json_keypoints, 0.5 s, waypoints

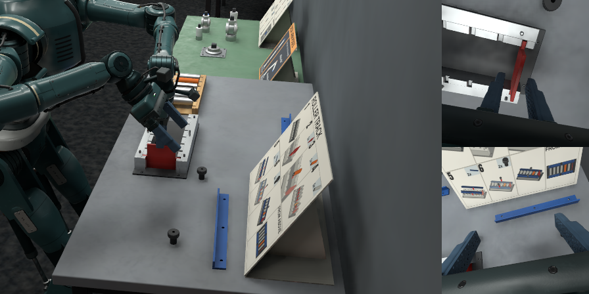R 475 -328 217, 68 0 -73, 1 -100 1, 110. L 404 -140 93, 0 0 -100, 0 -100 0, 31. Base. Camera 634 -1520 858, -4 87 -49, 100 8 5
{"right": {"points": [392.6, -328.1, 305.0, 474.2, -263.1, 217.0, 474.9, -393.1, 217.6]}, "left": {"points": [404.4, -139.5, 212.9, 404.3, -165.0, 92.9, 404.2, -114.0, 92.9]}, "base": [0.0, 0.0, 0.000]}

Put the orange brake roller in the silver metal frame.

{"right": {"points": [392.5, -328.1, 304.8, 474.1, -263.1, 216.7, 474.7, -393.1, 217.4]}, "left": {"points": [404.3, -63.5, 242.5, 404.2, -89.0, 122.5, 404.0, -38.0, 122.6]}}
